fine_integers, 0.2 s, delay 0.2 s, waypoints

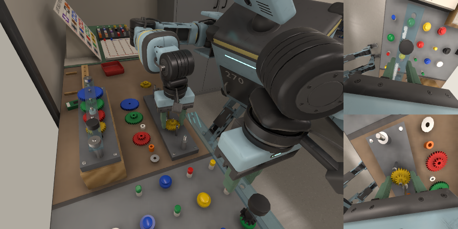R 485 -23 46, 0 0 -100, 92 -39 0, 50. L 570 255 172, 0 0 -100, 96 -30 0, 29. Base. Camera 771 291 458, -50 -56 -66, -77 63 5
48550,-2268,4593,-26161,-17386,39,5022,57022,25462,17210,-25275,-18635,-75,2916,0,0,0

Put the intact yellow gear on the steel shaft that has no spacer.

48543,-2270,3644,-26161,-17381,26,3886,57004,25438,17213,-25296,-18663,-1,1767,6,3,-1
